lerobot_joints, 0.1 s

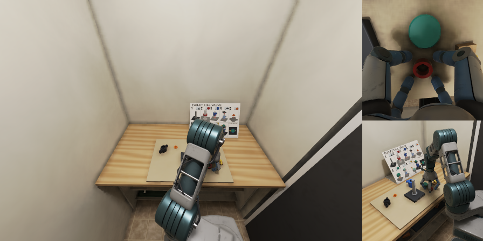R joints -53 94 33 105 -1 42 113, 456 -123 33, 1 1 -100, -90 -43 -1, 62, tips 0 -40 157, 40 0 158, 0 40 158, -40 0 158. Torso joints 588. Base. Camera 26 147 755, 79 -15 -60, -18 -98 0
{"j1.pos": -52.9, "j2.pos": 94.0, "j3.pos": 32.5, "j4.pos": 105.2, "j5.pos": -0.6, "j6.pos": 42.3, "j7.pos": 113.5, "grip.pos": 38, "thumb_x.pos": 0.0, "thumb_y.pos": -40.3, "thumb_z.pos": 157.2, "index_x.pos": 40.2, "index_y.pos": 0.0, "index_z.pos": 157.5, "middle_x.pos": 0.0, "middle_y.pos": 40.2, "middle_z.pos": 157.5, "ring_x.pos": -40.2, "ring_y.pos": 0.0, "ring_z.pos": 157.6, "t1.pos": 588.2, "forward.pos": 0.0, "left.pos": 0.0, "turn_left.pos": 0.0}

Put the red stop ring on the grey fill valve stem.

{"j1.pos": -52.9, "j2.pos": 94.1, "j3.pos": 32.5, "j4.pos": 105.2, "j5.pos": -0.6, "j6.pos": 42.2, "j7.pos": 113.4, "grip.pos": 33, "thumb_x.pos": 0.0, "thumb_y.pos": -36.3, "thumb_z.pos": 157.2, "index_x.pos": 35.2, "index_y.pos": 0.0, "index_z.pos": 157.5, "middle_x.pos": 0.0, "middle_y.pos": 35.2, "middle_z.pos": 157.5, "ring_x.pos": -35.2, "ring_y.pos": 0.0, "ring_z.pos": 157.6, "t1.pos": 588.2, "forward.pos": 0.1, "left.pos": 0.0, "turn_left.pos": 0.0}
